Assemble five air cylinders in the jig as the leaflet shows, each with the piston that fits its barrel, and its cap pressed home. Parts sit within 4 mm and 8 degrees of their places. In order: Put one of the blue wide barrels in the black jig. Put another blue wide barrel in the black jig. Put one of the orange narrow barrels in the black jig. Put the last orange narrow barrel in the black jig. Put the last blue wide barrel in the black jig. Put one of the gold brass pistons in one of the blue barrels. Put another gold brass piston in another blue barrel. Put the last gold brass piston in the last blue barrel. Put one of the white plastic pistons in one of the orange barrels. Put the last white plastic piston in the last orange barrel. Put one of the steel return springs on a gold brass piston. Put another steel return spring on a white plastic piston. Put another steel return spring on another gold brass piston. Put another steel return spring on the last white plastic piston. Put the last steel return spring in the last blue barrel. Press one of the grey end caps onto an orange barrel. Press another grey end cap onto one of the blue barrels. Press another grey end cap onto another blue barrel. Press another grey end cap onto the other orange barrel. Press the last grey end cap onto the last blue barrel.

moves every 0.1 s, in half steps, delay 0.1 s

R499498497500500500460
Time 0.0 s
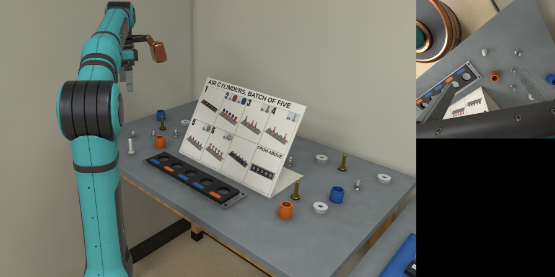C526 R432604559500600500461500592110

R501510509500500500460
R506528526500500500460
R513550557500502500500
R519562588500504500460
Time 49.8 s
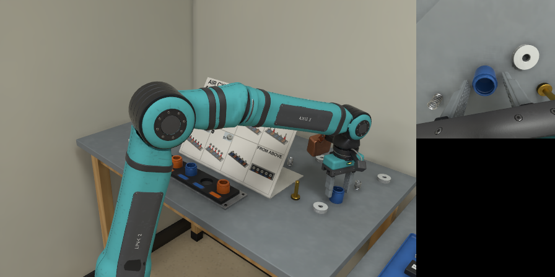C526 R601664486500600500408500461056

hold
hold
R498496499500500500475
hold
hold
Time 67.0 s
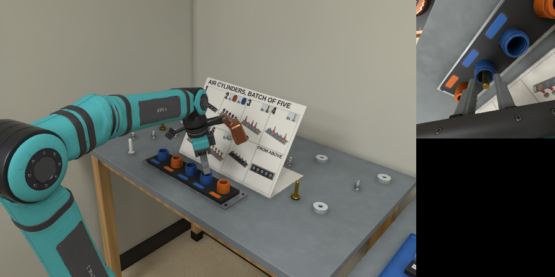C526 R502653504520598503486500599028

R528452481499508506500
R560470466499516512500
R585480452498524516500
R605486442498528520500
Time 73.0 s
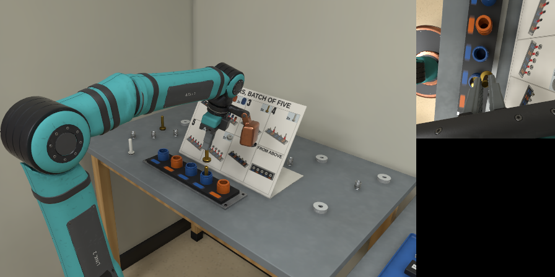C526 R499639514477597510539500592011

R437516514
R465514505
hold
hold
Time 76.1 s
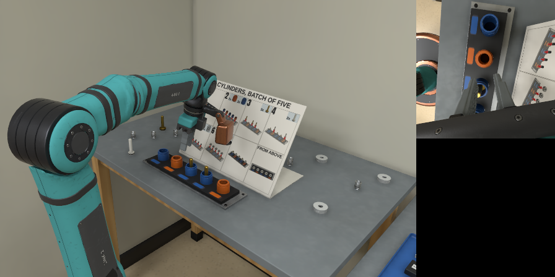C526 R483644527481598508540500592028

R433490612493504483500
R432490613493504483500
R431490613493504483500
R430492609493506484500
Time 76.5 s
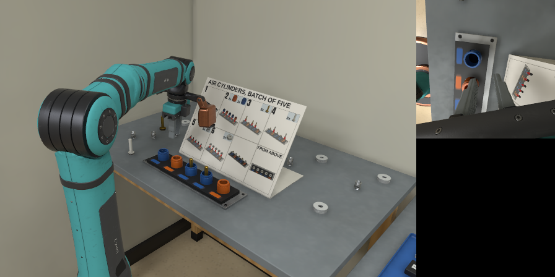C526 R472643546492600503542500591028

R430492606493506484500
R430492605494506483500
R432492606495504485500
R434496609495504485500
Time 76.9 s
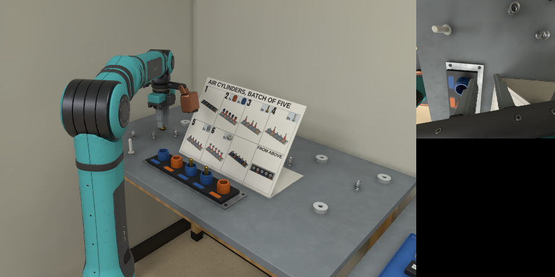C526 R461642565502600499545500589028

R442500615495502489500
R453506621496498493500
R475514628500494500500
R494522630503492505500
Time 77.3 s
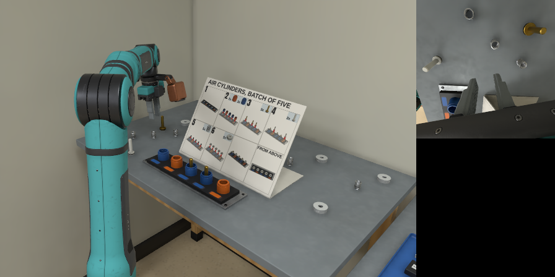C526 R451642585509599495545500589028

R513530630505490511500
R522536625506490513500
R522536602508490512500
R520532572507492510500
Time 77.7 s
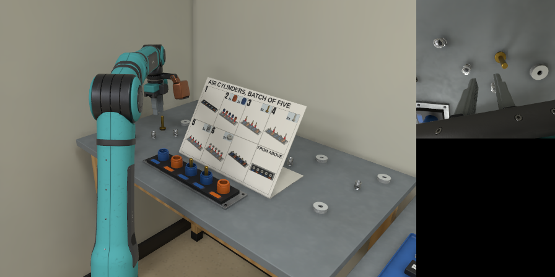C526 R453648607504600498540501592028

R512520538
hold
hold
hold
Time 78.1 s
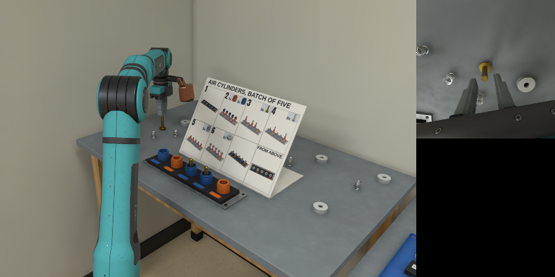C526 R455652615500600500538500593028

R499496496
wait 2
R497512497
R496528495
R496536495
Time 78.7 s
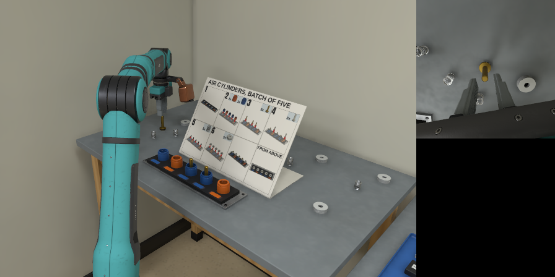C526 R455652614500600500538500593028

R498532494
R498518496
hold
R499500498
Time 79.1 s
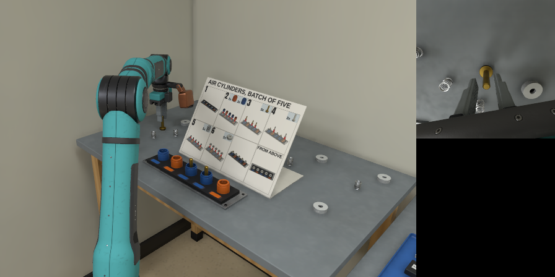C526 R455658614500600500538500593028

R499498498500500500478
hold
hold
hold
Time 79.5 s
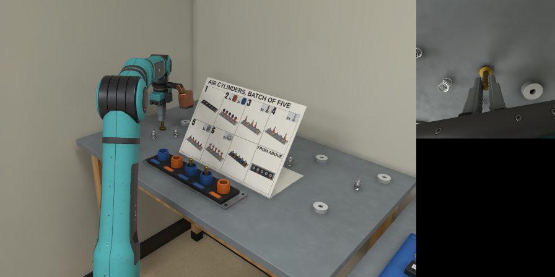C526 R455658614500600500538500593011

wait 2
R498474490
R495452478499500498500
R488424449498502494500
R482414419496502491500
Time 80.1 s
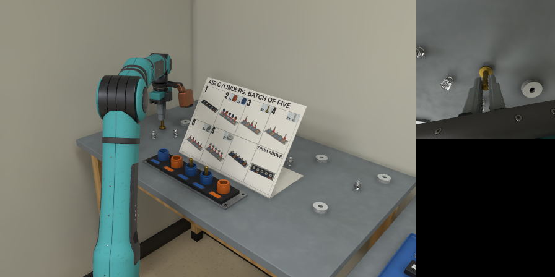C526 R455656613500600500538500593011

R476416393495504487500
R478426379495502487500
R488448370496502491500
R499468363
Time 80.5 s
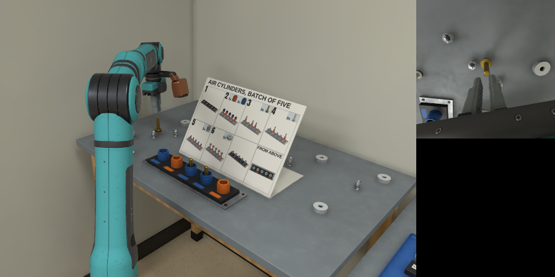C526 R451642598506600498539499592013

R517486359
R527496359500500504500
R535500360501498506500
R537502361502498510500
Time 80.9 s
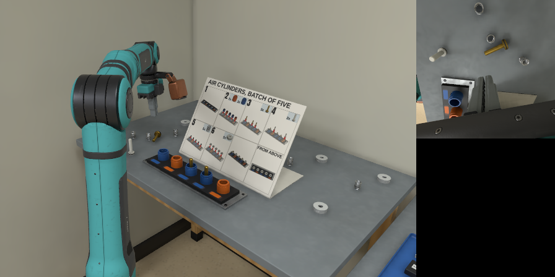C526 R453639575508600497540499592002

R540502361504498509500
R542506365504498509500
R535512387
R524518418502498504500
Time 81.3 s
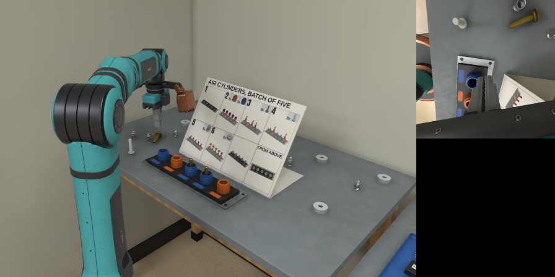C526 R460640552502600500538500592002

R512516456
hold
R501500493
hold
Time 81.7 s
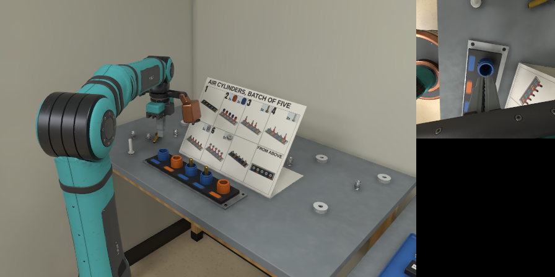C526 R463642542500600500538500593002

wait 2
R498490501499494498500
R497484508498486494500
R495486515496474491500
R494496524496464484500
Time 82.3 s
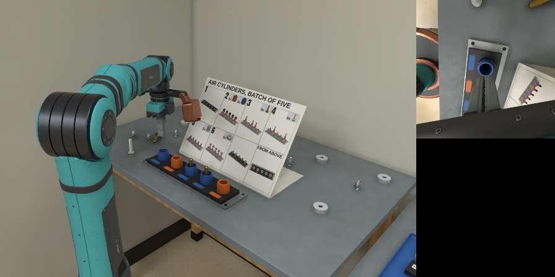C526 R463642542501600500535500594002

R492506528496458482500
R491510529497456482500
R492510530498456482500
R492512529501456482500
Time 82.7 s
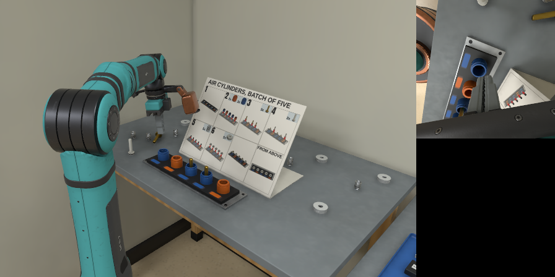C526 R462642547511599498513500599002

R492512531502456480500
R493512530504456482500
R493512532503456482500
R492514533504456482520
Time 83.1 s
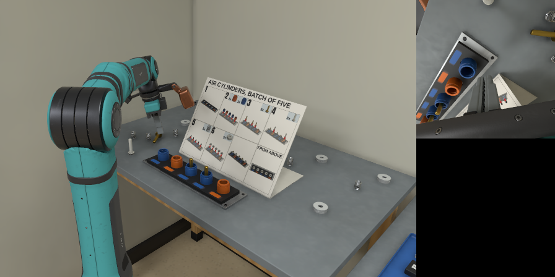C526 R461644552521598503487500599002

R492514533507456481500
R490514533508456481500
R490512533510456482500
R489512534510456485500
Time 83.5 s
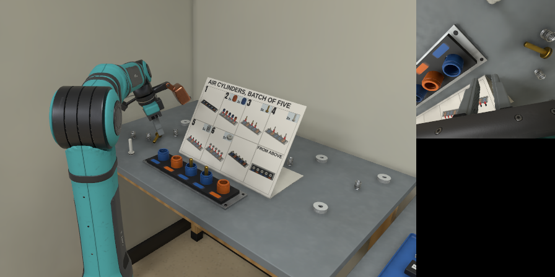C526 R460647558530595512462500592022

R488512536511456485500
R489512537512456486500
R487512537514456485500
R487512537515456486500
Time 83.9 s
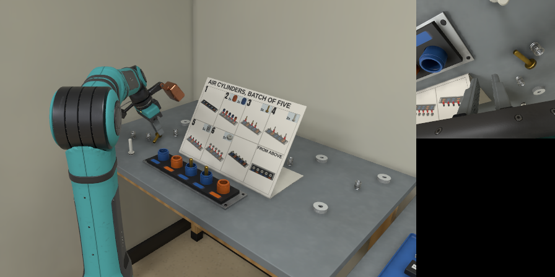C526 R458650565534591525439500579022

R484512536516456487500
R484510536515456489500
R484512535516454490500
R483512536516454491500
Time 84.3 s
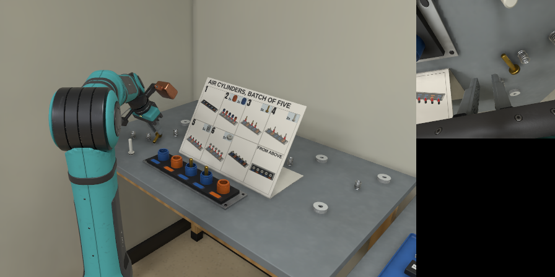C526 R456652571532585541421500561022

R485512537518454491500
R485514536519456492500
R483514535520456495500
R483516533519458497500
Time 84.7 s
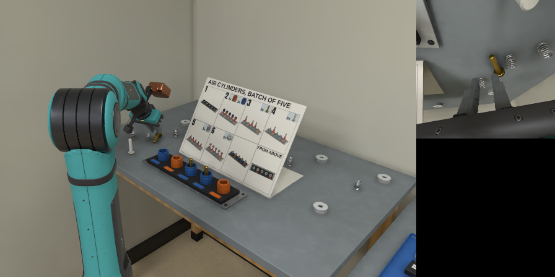C526 R453655578524579556408501538022

R484518528516464498500
R488520521512472498500
R493514512508482500500
R497506505
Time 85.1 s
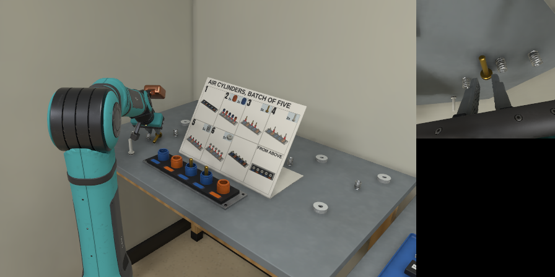C526 R451658583512573567401500517022

hold
hold
hold
R501506496500502500500
R503514495
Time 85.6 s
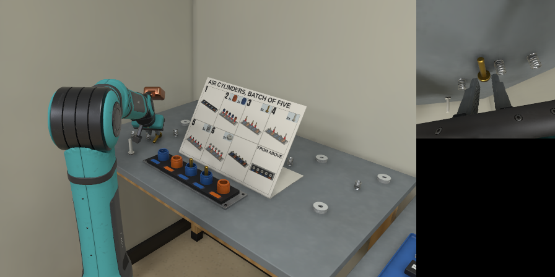C526 R450659584509572569401500513022

R503526495
R503530497
R500528498
R498522498
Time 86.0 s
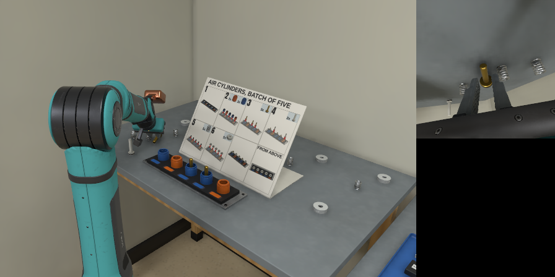C526 R451663584509572569401500514022

R497514497
hold
hold
R500498498
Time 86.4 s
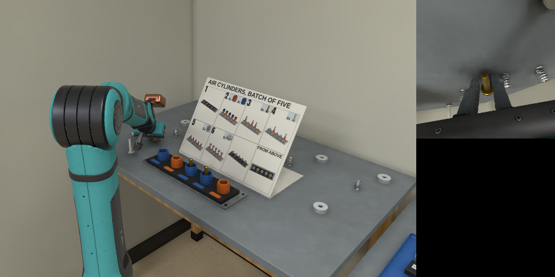C526 R451666584509572569401500514022

R500498498500502500485
hold
hold
hold
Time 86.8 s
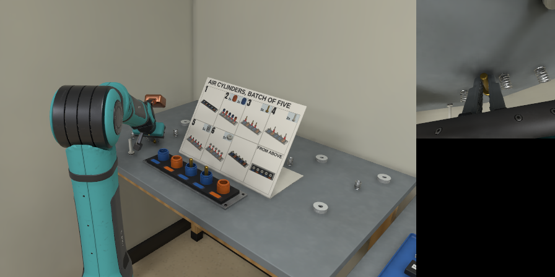C526 R451667584510572569401500515011

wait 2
R500476498496500501500
R499456496490500500500
R499440496478500503500
R499442494468500503500
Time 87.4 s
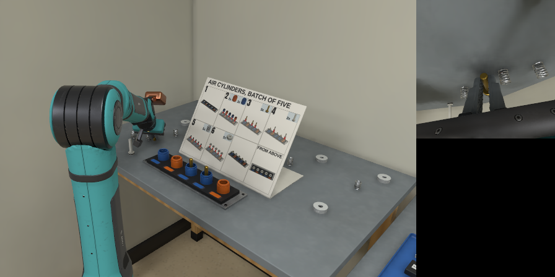C526 R451663584510575566401500515011

R501456496458498505500
R505470495456496505500
R507480492454490506500
R508482490456486506500
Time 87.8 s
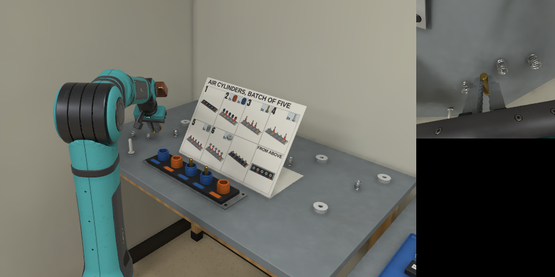C526 R452656583507588547401500513011

R508484488458482503500
R510484488458480504500
R511486489460478500500
R511486489460476501500
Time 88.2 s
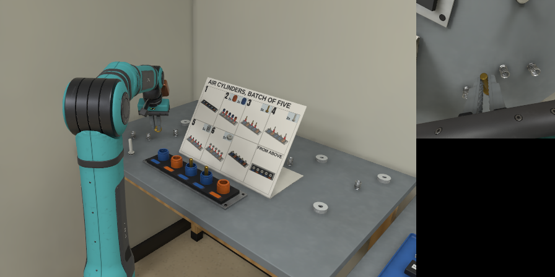C526 R453654582501597524400500503011

R512488490462474497500
R510490488462472496500
R511492489462472494500
R509494487462472494500
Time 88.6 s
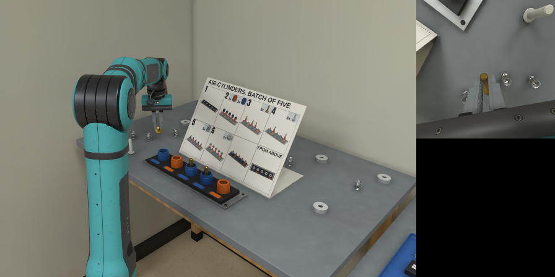C526 R455652580500600502401500487011

R510494489463472492500
R510496490463472491500
R511498490464472489500
R510498488464472487500
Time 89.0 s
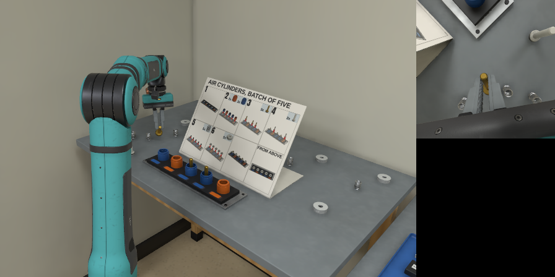C526 R457652579505598481404500471011

R510498489465474485500
R509496489466474484500
R509498491465476481500
R509498491465476480500
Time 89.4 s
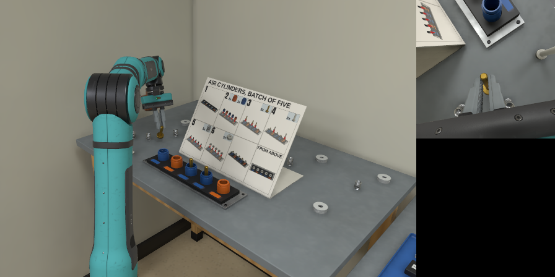C526 R459652577517591464410500457011

R507504492463480479500
R505512492466486479500
R503522495474492485500
R501528496484496488500
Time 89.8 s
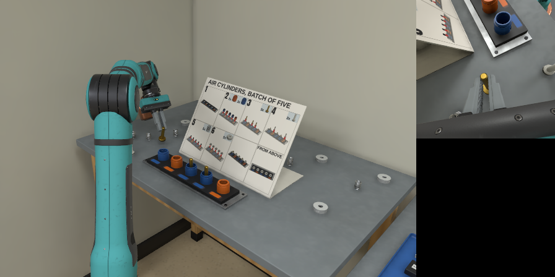C526 R460653576532580449415500447011

R500522497
R500510497497500498500
hold
hold
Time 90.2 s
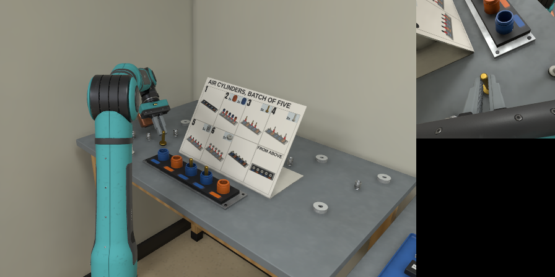C526 R460657576536575445416500446011

hold
R497498498500500500517
hold
hold
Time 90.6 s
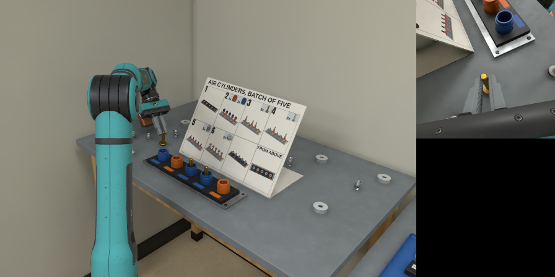C526 R460657576535576445416500446023

R500498497
R500498497502500501500
R500496497509500504500
R498494499519500512500
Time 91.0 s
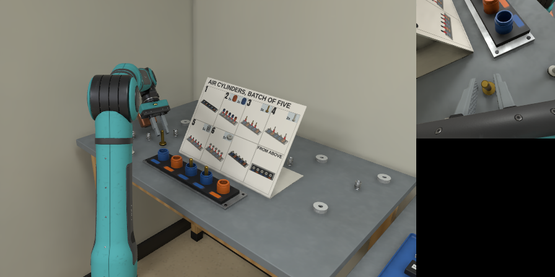C526 R460657576535576445416500446028

R497492500530500517500
R496494502536500522500
R495496504539500524500
R496496502538500525500
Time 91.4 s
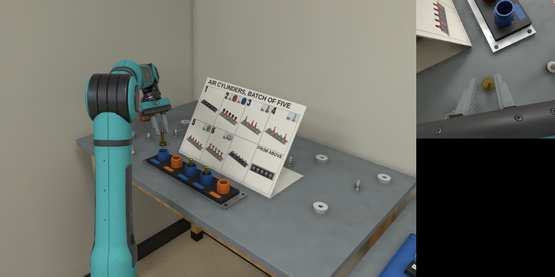C526 R460657576527587458416500446028

R498498503539500525500
R498498503539500525500
R496502502541500526500
R496502502541500526500
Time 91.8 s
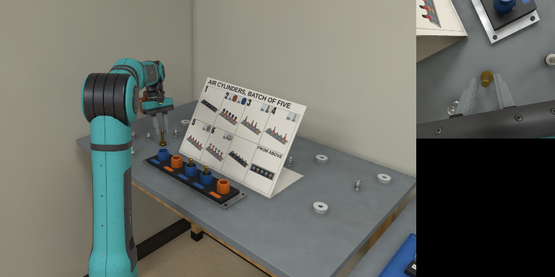C526 R459657577514597478416500446028

R497504501536500522500
R497502501528500516500
R498502499517500511500
hold
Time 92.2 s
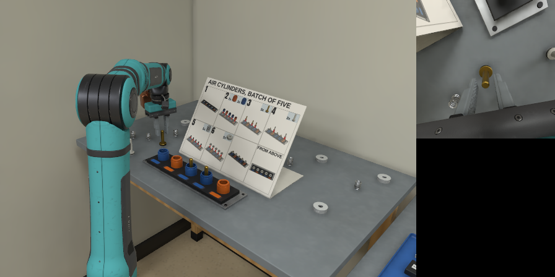C526 R459658578501600498416500446028

R498498499503500502500
hold
R499496497
hold
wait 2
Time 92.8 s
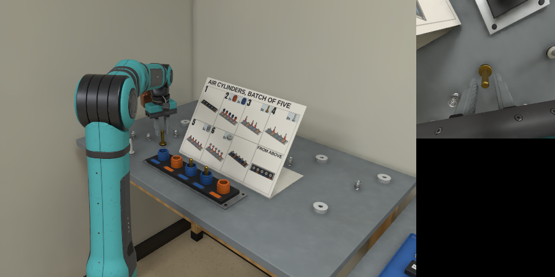C526 R459658578500600500416500446028

R500498496
hold
hold
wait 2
R499496497500500500478
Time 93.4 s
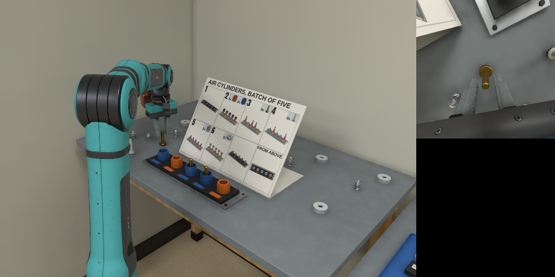C526 R459658578500600500416500446028

hold
hold
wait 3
R500478493
R501458484500502500500
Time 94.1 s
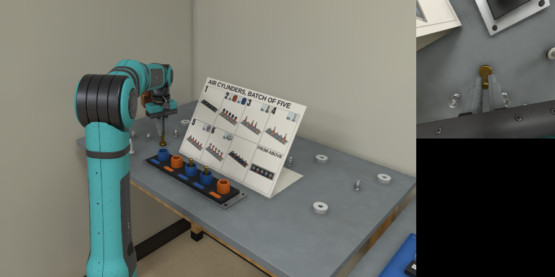C526 R459658578500600500416500446011

R506436454500506500500
R509426423501512498500
R513422397500514500500
R512424386500516500500
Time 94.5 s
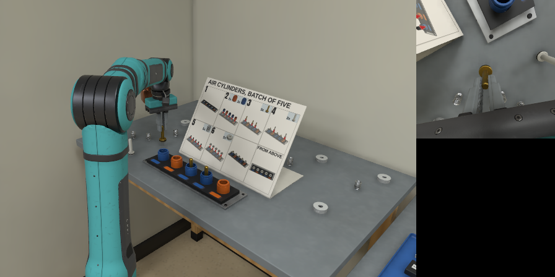C526 R460650572500600500414500449011

R514446379500516500500
R515470376500518500500
R511498391500514500500
R508514418500510500500
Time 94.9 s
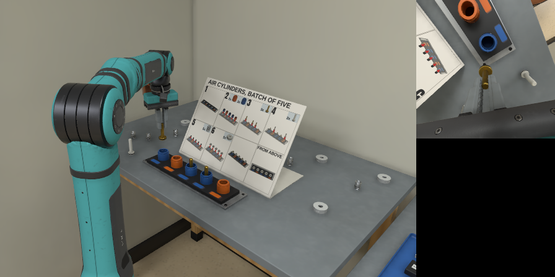C526 R462640552500600500410500457011

R502516455
R501508478498502499500
hold
hold
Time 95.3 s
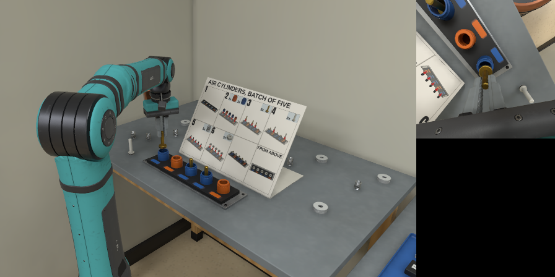C526 R463643542500600500408500461011

hold
R502512496
R502528496
R500544496
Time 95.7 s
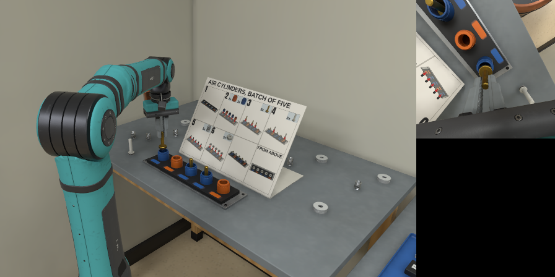C526 R464644542500600500408500461011

R497548497
R497546497
R498540499
R498526499
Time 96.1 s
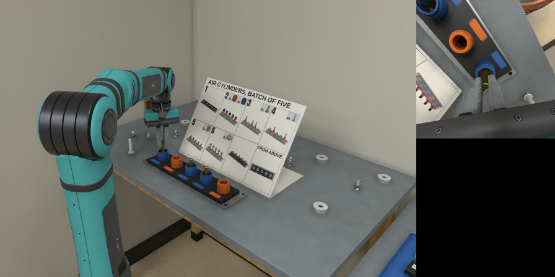C526 R463652542500600500408500461011

hold
hold
hold
R499498497500500500517
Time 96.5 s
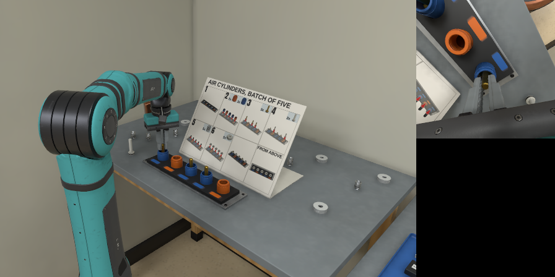C526 R463655542500600500408500461011

hold
hold
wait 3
R500476496
R497454497
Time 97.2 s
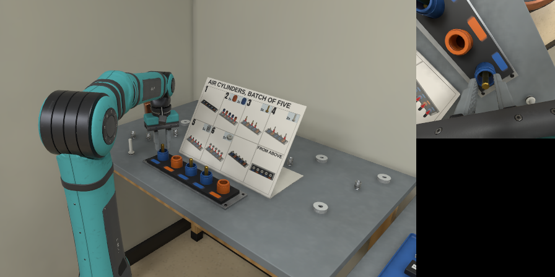C526 R463655542500600500408500461028

R491444501
R478454506
R452476521
R426494532
